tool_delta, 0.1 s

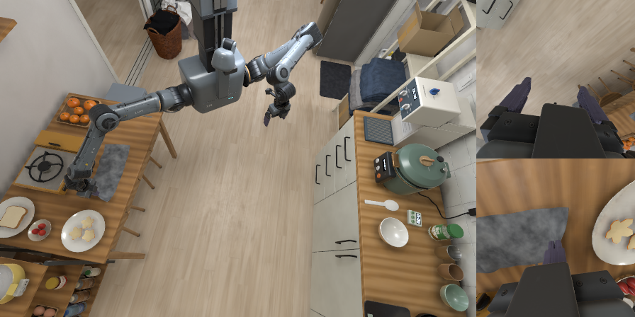R -704 1277 334, -1 100 -2, -10 -2 -99, 1. L 256 956 653, 0 100 0, -89 0 -46, 94. Base. Camera 1342, 7 91 41, 100 -7 0

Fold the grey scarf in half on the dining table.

R499469472497501499499 L500500500500500500500 B500500500
